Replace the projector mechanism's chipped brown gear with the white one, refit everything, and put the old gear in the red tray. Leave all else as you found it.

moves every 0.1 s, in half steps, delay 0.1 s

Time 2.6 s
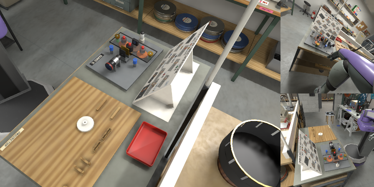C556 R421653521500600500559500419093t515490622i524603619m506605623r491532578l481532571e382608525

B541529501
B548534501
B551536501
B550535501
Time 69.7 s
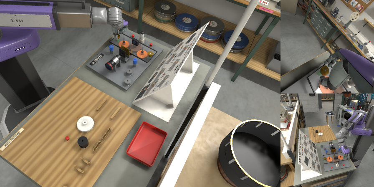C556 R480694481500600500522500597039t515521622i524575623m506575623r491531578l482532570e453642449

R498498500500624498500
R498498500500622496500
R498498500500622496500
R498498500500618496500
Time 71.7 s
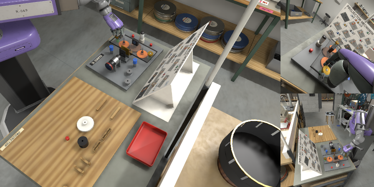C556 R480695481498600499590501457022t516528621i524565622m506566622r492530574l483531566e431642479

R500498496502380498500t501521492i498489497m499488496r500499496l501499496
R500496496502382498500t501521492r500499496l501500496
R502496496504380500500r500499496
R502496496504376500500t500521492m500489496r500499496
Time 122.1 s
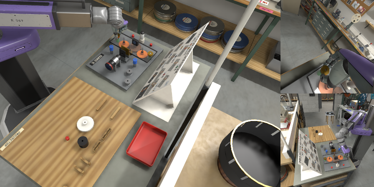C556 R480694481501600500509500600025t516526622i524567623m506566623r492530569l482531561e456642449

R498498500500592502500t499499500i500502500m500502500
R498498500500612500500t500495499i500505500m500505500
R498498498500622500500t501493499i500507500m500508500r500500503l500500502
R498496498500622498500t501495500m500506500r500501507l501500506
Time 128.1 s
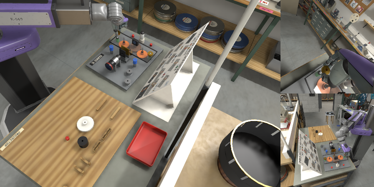C556 R480689481500600500514500599021t514530621i524565623m506566623r492529564l483531556e455638449

Rt502520493i498491498m500489496
Rt502521492
Ri498490497
hold
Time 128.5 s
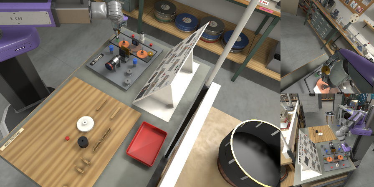C556 R480687481500600500514500599021t515530621i524565623m506566623r492529564l483531556e455636449

R500496498500502500500t502519493i498491498
R500490498500508500500t502516495i499493499m500491497
R504482504500516500500t501513496i499494499m500492497
R509480517500528500500
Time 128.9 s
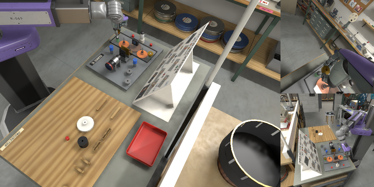C556 R480686481500600500517500598021t515530621i524565623m506566623r492529564l483531556e454636449

R516484531500536500500t501512496m500493497
R523492540500540498500
R528498544500540498500t502514495m500492497
R530504546500540498500t502517494i499492498m500491497
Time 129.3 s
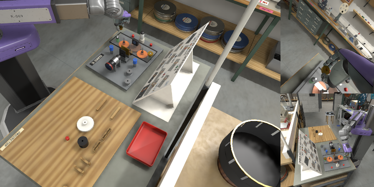C556 R484684487500600500540500592021t515529621i524565623m506566622r492529564l483531556e452634454

R528512544502538500500t502520492i498490497m499489496
R523524540502536498500t502521492m499488496
R519538535500534498500t502522492i498488497m499487495
R514552529500530498500
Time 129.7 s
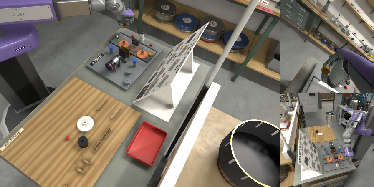C556 R490688496500600500562500579021t515530621i523565622m506566622r492529564l483531556e451636463

R512560523500524500500
R505556512500516500500
R500542502500510498500t501514496i499493499m500492498
R498524496t500503499i500498499m500498499r500500499
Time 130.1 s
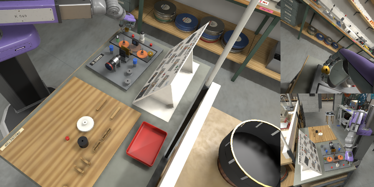C556 R492699500499600500573501569020t515529621i524564623m505566622r492529564l483531556e451645470

R500512496t500499500i500501500m500501500r500499500
Rr499500500
Ri500501500m500501500r500501500
Rt500499500i500501500m500501500r500501500
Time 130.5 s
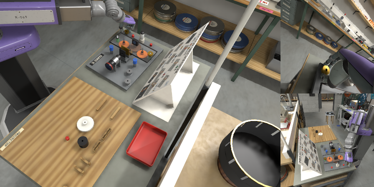C556 R492701499500600500574500568024t515528622i524566623m505567623r492528564l483531556e450648470

Rt500496500i500504500m500504500
Rt500491500i500508500m500507500r500500503l500500505
Rt500490500m501506500r499501506
Rt500490500l499500509
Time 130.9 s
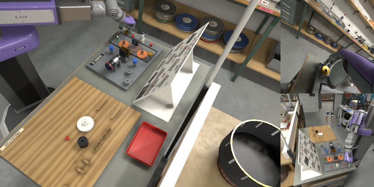C556 R492701499500600500574500568032t515526621i524572623m505573623r492529567l483531559e450648470

Rt499490501l500500504
R498484494500504500500t499489501r500501503l500500506
R499462492500508500500t499488501r500501503l500500505
R509434481500518500500r500501503
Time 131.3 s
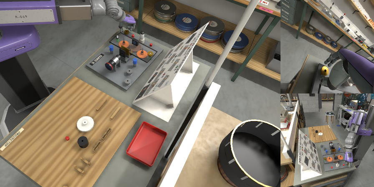C556 R492699499500600500575500566040t515520622i524575623m506575623r492531573l482531565e450647470

R520412470500530500500r500501503l500501502
R534412453500538500500t500504500l501501502
R542426441500542500500t500506500r500500502l501501502
R551446430500542500500l500501502
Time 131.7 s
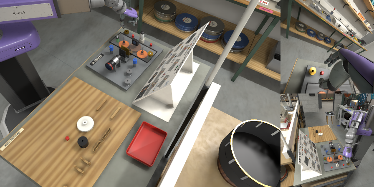C556 R497684493500600500587500550044t515516622i524575623m506575623r492532577l482531569e450635469

R554460424500542500500t500503500
R558474415500544498500
R559486411498542498500
R561496407498542498500
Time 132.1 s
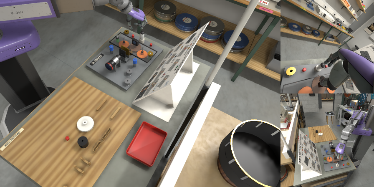C556 R507677477500600501597500523040t515520622i524575623m506575623r492532578l482532570e456628462

R561500407498542500500
R557508411500542500500
R554516416498542498500
R547530428498540498500
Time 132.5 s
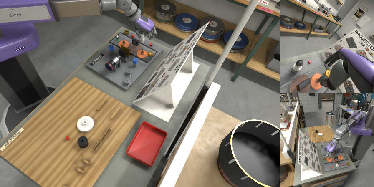C556 R519678460499600501600501495040t515520622i524575623m506575623r492532578l482532570e465628454

R538540445498538498500
R523546466500530500500
R511542481498520500500
R503530492498510500500
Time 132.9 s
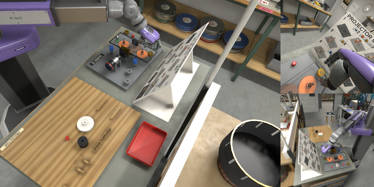C556 R526685450499600501596501472040t515520622i524575623m506575623r492532578l482532570e473634450

R500516498
R500504498500502498500
hold
hold
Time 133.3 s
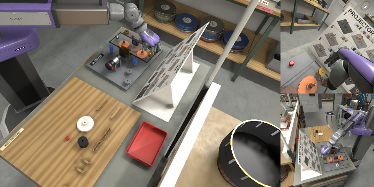C556 R526689449500600500595500469040t515520622i524575623m506575623r492532578l482532570e473638451

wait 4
R496498500
hold
hold
hold
R500510500
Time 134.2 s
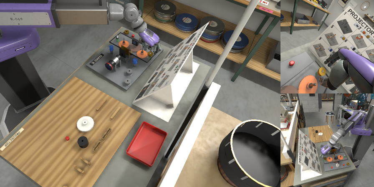C556 R526689449500600500595500469040t515520622i524575623m506575623r492532578l482532570e473638451

R500522500t500501500i500499500m500498500
R500530500t500504500i500495500m500495500
R498526500m500495500
R498516498t500504500i500495500m500495500
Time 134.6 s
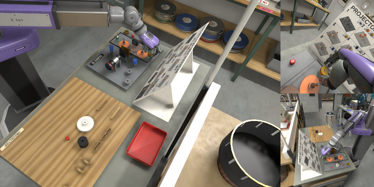C556 R526693449500600500595500469035t515522622i524572623m506572623r492532578l482532570e473641451

Rt500504500i500495500m500495500
Rt500504500
Rt500504500m500498500
Rt500502499m500498499
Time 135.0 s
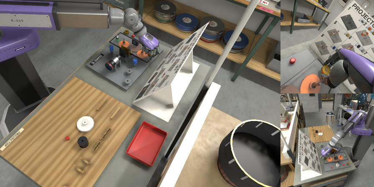C556 R526695449500600500595500469026t515526622i524567623m506567623r492532578l482532570e473643451

R498496500500486500500t501509497i499494499m500494498r500499497l501500498
R500496500500462500500t501514495i498492498m500492497r500499496l502499496
R498496500500430500500i498492498r500499496
R498496500500406500500r500499496l502499496
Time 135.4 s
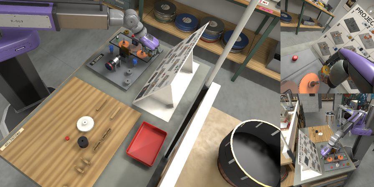C556 R526695449500600500599500484022t515528621i524566623m506565622r492531575l483531567e473643449

R498496498502390500500t501516495i499491498m500492497r500499496l501499496
R500496498502384500500t502518493i499489497m500490496r500499496l501499496
R500496498502384500500t502520493i499488497m500489496r500499496l501500496
R498496498502382500500t501519493i498489497m499490496r500499496l501500497
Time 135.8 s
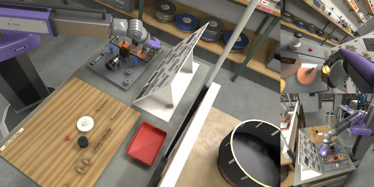C556 R526695449500600499584501554021t516529621i524565623m506565622r492530571l483530562e478643433

R498496498502392500500t500510497i499495499m500495498r500500499l500500499
R498496498502410502500t500501500i500501500m500501500r500501502l500500502
R498496498502452502500t500499500
R498498500502508502500i500501500m500501500
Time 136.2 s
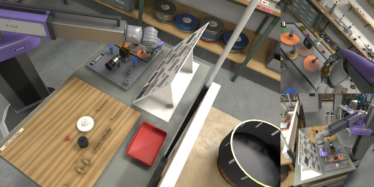C556 R526695449501600499533500594024t516528621i524567623m506566622r492530570l483530561e493643424

R498498500500562502500t499499500m500501500
R498498500500600500500i500501500m500501500
R498498500500616500500t500495500i500505500m500505500l500500501
R496498500500624498500t500493500i500506500m500507500r499500503l499501504
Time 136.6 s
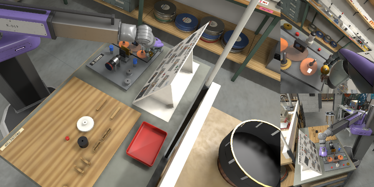C556 R526695449499600500570501572027t515526622i524568623m506568623r492530571l483530562e487643426

R496496500498624498500i500505500m500506500r499501503l499501505
R498496502498624498500t500497500i500503500r499501503
R500496502498622498500r500501503l500502504
R500496502498624498500m500501500l500501502
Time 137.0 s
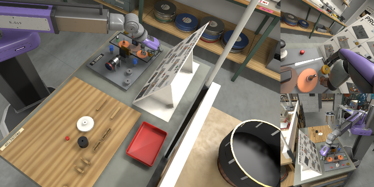C556 R526695449498600501600502497039t515520621i524574623m506574623r491531575l482531567e474643441

R500496500496624498500r500500502l500501502
R500496500496626498500l500501502
R500496500496626498500t502501501i500497500m500497500l500501502
R498496500496626500500t500504500i500496500m500496500l500500502
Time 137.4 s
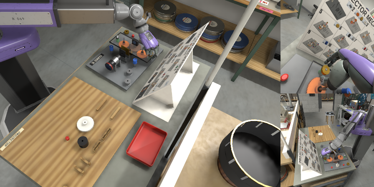C556 R526695449499600502566502425039t515520621i524574623m506575623r491531578l482532569e479643460

R500496500496614500500t500504500i500496500m500496500
R500496500496598502500t500504500i500496500m500496500
R500496500498552502500t500504500i500496500m500496500
R500496500498492502500i500496500m500496500
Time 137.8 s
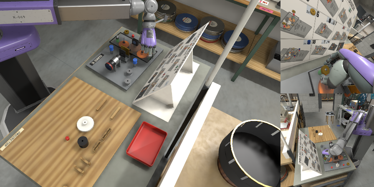C556 R526695449500600500500500400029t515525622i524569623m506570623r491531578l482532570e496643470

R500496500500438500500t500499500i499500500m500501500
R498496500500402500500t501506498i499498499m500498499r500500498l501500499
R498496500500382500500t501515496i499493499m500493498r500499496l501499497
R498496498500376498500t502523492i499488497m500488496l502499496
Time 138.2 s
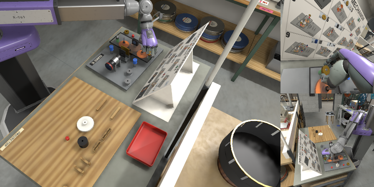C556 R527695449499600500541501409024t516528621i523567623m506568622r491531578l482532570e489643468

R498496498500374498500r500499496l502499496
R500496498502376498500t501521492i498489497m500488496r500499496l502500496
R500496498502376498500r500499496l501500496
R500496496502378498500r500499496l501499496
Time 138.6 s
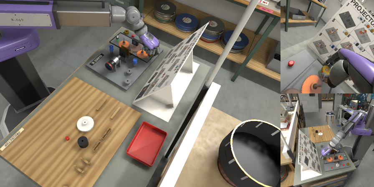C556 R526694449498600500595502470021t516529621i524565622m506566622r492530573l483531564e475642453

R500498496502376498500r500499496l501499496
R500498496504376498500t501520492i499490498m500489496r500499496l501500497
R500498498504376498500t501519493i499491498m500490496r500499496l500500498
R502498498504376500500t500519493r500499496l500501498
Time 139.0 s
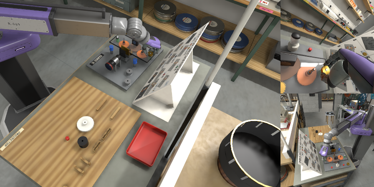C556 R526694449499600499587501550021t517530621i524565623m506566622r492529569l484530559e477642435

R502498498502384500500t500510497i499496499m500495498r500500499l500500499
R502500498502404500500t499500500i499500500m499500500r500501502l500500501
Rt499500500i500501500m500501500
R500498498502506502500t498500500m500501500
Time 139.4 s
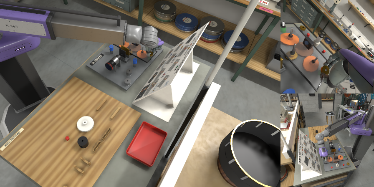C556 R526694449501600499533501594023t518528622i524566623m506566622r492529569l483530558e493643424

R498496500502562502500t499500500i500501500m500502500
R498496500500600500500t499499500m500502500
R496496500500616500500t500495499i500504500m500505500l500500501
R496496500500624498500t499493499i500507500m500506500r500501504l500500506
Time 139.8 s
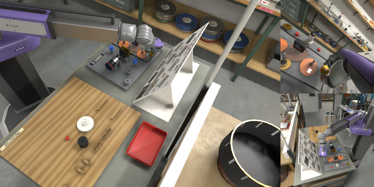C556 R527694449499600499570501572027t516526622i524568623m506569622r492529570l483530559e487643426

R498496500500624498500t499494500i500506500m500505500r500501506l499501507
R498498500498624498500r499502506l499501505
R500498502498624498500t499499501r500501503
R500496502496622498500i500501500r500501502l500501505
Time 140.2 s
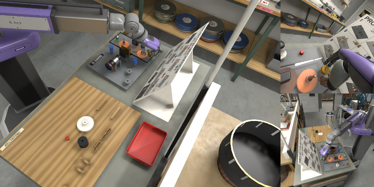C556 R526695449498600501600502497040t515519622i524574623m506574622r491531576l482531566e474642441

R500494500496624498500t500501500l500501505
R500494498496624498500r500500501
R500496500496624500500t501503500i500497500m500498500r500500501l500501502
R500498500496624500500t500505500i500496500m500496500
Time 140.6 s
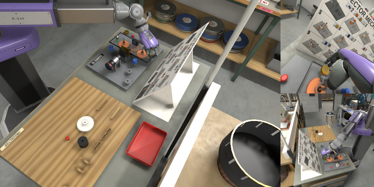C556 R526694449500600501566501425039t515520622i524575623m506574622r492531578l482532570e479642460

R500498500496616500500i500496500
R500498498498598502500t500504500i500496500m500496500
R498498500498568502500t500504500i500496500m500496500
R498498500498536502500i500496500
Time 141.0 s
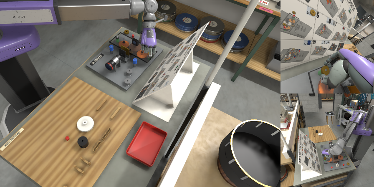C556 R527694449501600501500501400029t515525622i524570623m506570622r492531579l482532571e496642470

Ri499500500m500501500r500500499
Rt501509497i499497499m500498499r500499497l501500498
Rt502518494i499493499m500493498r500499496l501499496
R500498498500494500500t503522492i499490498m500490497r500499496l502499496
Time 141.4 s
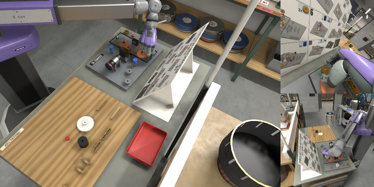C556 R526694449500600500491500400024t515528622i523567622m506567622r492531577l482532569e500643471

R500496498500472500500t503521492m500492497r500499496l502499496
R498496498500444500500t503523491i499489497m500490496r500499496l501499496
R498496498500412500500m500491497r500499496l501499496
R500496498502390500500r500499496l501499496
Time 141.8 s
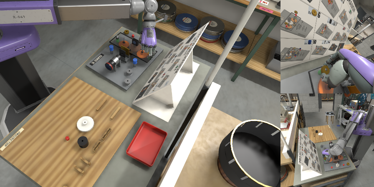C556 R526694449500600500515500401022t515529621i523566623m506565622r492530573l483531564e496643471

R500496498502378500500t503522492r500499496l501500496
R500498498502374498500t503521492i499490498r500499496
R500498498502376498500t503520493i499491498m499492497r500499496
R500498498502376498500t503518494i499492498m499494498r500499496l500501498
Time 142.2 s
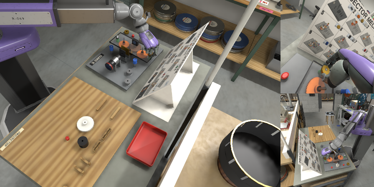C556 R526694449498600500582501443022t514529621i524565623m506565622r492528568l484530559e479642460

R500498498502378498500t502516495i499493499m500495499r500500496
R500498498502378498500t502514496i499494499m500496499
R500498498504376498500
R500498500504376500500t501511497i499495499m500497499r500501498
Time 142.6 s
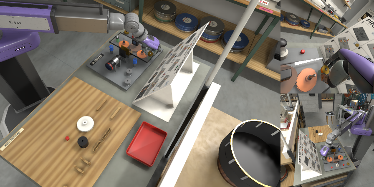C556 R526694449499600498598501521022t515529622i523566623m506565622r492528565l484531557e474642441

R500498500504376500500t500509497i500496499m501498499
R500498500504378500500t500506498i500497499m500499499
R498498500504394500500t500502500i500499500m500499500r500499500
R498498500504420502500t500501500i499500500m499500500
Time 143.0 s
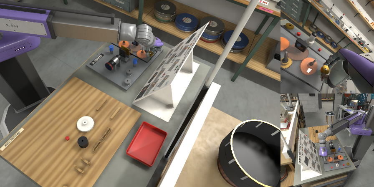C556 R526694449501600499552501586023t516528622i524567623m506566622r492529565l483531557e487642426

R498498500502476502500t500499500i500501500m500501500
R500498500502534502500
R496498500500584502500t500499500i500501500m500502500
R496496500500610500500t500497500i500503500m500503500
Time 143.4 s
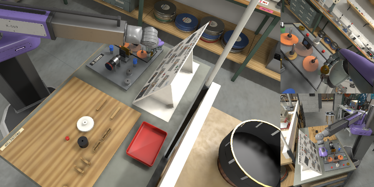C556 R527694449500600500546500589026t516527622i524568623m506566622r493528565l484531557e493643423

R496496502500622500500t500493500i500506500m500507501r500500503l500499503
R498496500500624498500i500506500m500507501r499501506l499500505
R498496502500626498500l499501510
R498496502498624498500t499499500m501502500r499503507
